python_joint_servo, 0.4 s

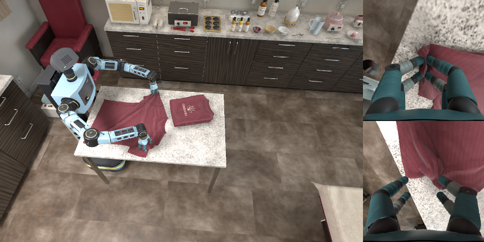R joints 88 42 -100 71 -88 78 134, 572 -282 97, 1 0 -100, 25 97 0, 57, tips 19 -37 131, 19 36 131, -19 36 131, -19 -37 131. L joints 45 40 -45 76 -125 92 -37, 535 308 23, 0 0 -100, 52 -86 0, 1, tips 19 11 129, 19 -6 127, -19 -8 128, -19 9 128. Torso joints 703. Base. Camera 889 -1010 1540, -4 56 -83, 100 9 1
right.servo_j([1.530, 0.735, -1.740, 1.237, -1.543, 1.370, 2.331])
right.gripper.move(0.057)
right.move_thumb(0.019, -0.037, 0.131)
right.move_index(0.019, 0.036, 0.131)
right.move_middle(-0.019, 0.036, 0.131)
right.move_ring(-0.019, -0.037, 0.131)
left.servo_j([0.782, 0.700, -0.779, 1.326, -2.178, 1.614, -0.654])
left.gripper.move(0.001)
left.move_thumb(0.019, 0.011, 0.129)
left.move_index(0.019, -0.006, 0.127)
left.move_middle(-0.019, -0.008, 0.128)
left.move_ring(-0.019, 0.009, 0.128)
torso.move(0.703)
base.move(0.000, 0.000, 0.000)

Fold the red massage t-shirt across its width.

right.servo_j([1.550, 0.811, -1.735, 1.297, -1.536, 1.394, 2.430])
right.move_index(0.019, 0.037, 0.131)
right.move_middle(-0.019, 0.037, 0.131)
left.servo_j([0.783, 0.700, -0.779, 1.325, -2.179, 1.614, -0.654])
left.gripper.move(0.000)
left.move_thumb(0.018, -0.005, 0.120)
left.move_index(0.019, 0.016, 0.114)
left.move_middle(-0.019, 0.017, 0.113)
left.move_ring(-0.019, -0.016, 0.113)
